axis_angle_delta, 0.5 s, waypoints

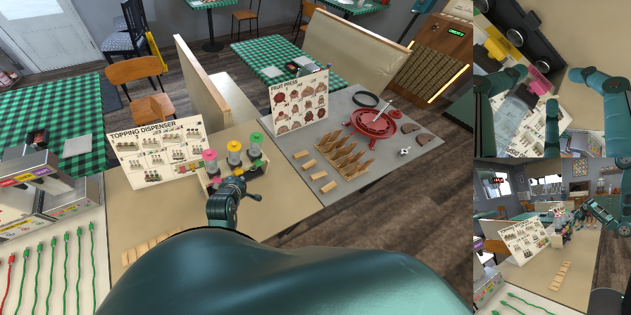R 387 -128 181, 44 0 -90, -32 93 -16, 55, tips 0 -44 153, 28 16 153, -27 16 153. Base. Head -25 55. Camera 95 -31 847, 52 -24 -82, -42 -91 0

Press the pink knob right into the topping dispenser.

position: 4.0 1.4 -0.3; rotation: -0.39 -0.37 0.84 8.5; gripper: 2.1; thumb: 0.0 2.5 0.0; index: -1.4 -0.8 0.0; middle: 1.3 -0.8 0.0
base: 0.0 0.0 0.0
